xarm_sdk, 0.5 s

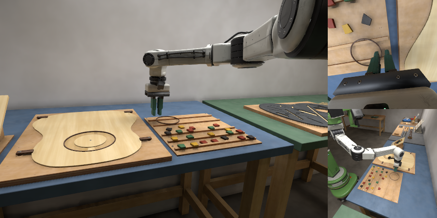R 950 -30 44, 0 0 -100, 8 100 0, 16. Base. Camera 167 315 295, 87 -42 -27, -43 -90 4
arm.set_servo_cartesian([949.7, -30.0, 43.9, 179.7, 0.1, 175.4])
arm.set_gripper_position(147)
base.move(0.0, 0.0, 0.0)

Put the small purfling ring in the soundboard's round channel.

arm.set_servo_cartesian([952.1, -36.4, 36.9, 179.9, 0.2, 175.4])
base.move(0.0, -0.1, 0.0)
